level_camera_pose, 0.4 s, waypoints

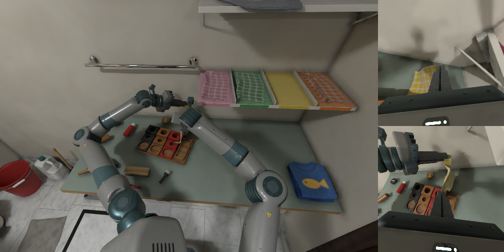R -51 628 646, -18 74 65, 95 31 -9, 2. L -43 633 822, 75 48 45, 56 -83 -5, 2. Base. Camera 834, -2 71 71, 100 3 0
R487657411482574565595531491002 L489658455575548545556417495002 B500500500

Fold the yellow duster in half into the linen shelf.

R487655411482574565595531491001 L490656455575548545556417495000
